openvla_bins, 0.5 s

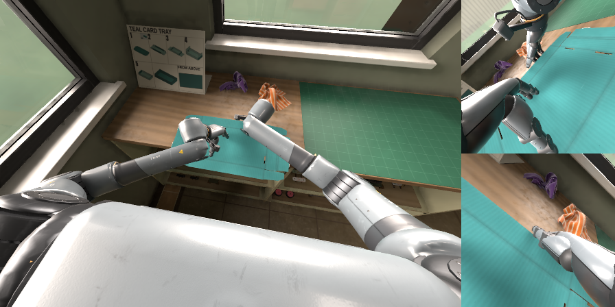R 107 -107 768, -3 64 77, 17 -75 64, 0, tips 67 95 80, 27 80 104, 6 84 111, -16 78 105. L -55 -41 699, 0 52 85, -51 73 -45, 96, tips 17 13 122, 29 -106 123, 6 -109 125, -18 -107 121. Base. Head 10 60. Camera 1423, 0 -50 -87

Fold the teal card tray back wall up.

128 128 128 128 128 128 0 128 128 128 128 128 128 128 128 128 128 128 128 133 122 131 127 161 180 255 128 128 128 128 128 128 128 128 128 128 128 128 128 128 128 128 128
